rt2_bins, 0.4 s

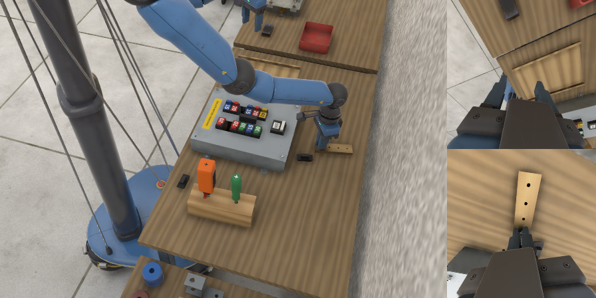R 576 -313 28, 0 0 -100, -17 -99 0, 8. L 554 217 166, 0 0 -100, 29 -96 0, 60. Base. Camera -63 -1024 1102, 24 59 -78, 93 -37 0

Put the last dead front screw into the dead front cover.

0 128 128 138 128 128 128 255 128 128 128 128 128 128 92 128 128 128
